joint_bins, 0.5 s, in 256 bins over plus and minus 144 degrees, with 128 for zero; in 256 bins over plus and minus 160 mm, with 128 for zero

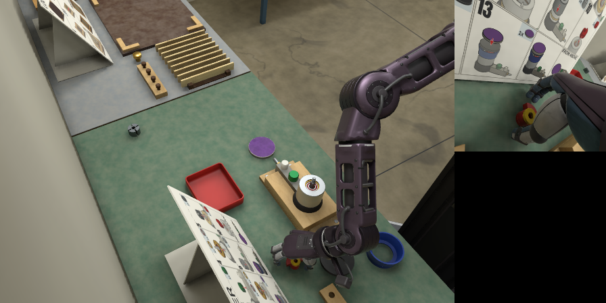R joints 80 8 -127 68 58 -70 125, 567 -82 18, -3 -3 -100, 71 -71 0, 52, tips 13 7 104, 20 71 105, 6 71 105, -8 34 51, -18 34 46. Torso joints 798. Base. Camera 873 152 861, -31 -54 -78, -87 50 0

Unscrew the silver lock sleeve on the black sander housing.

133 130 130 134 130 123 129 161 128 129 128 128 127 128 128 128 128 128 128 130 128 128 129 128 128 128 128
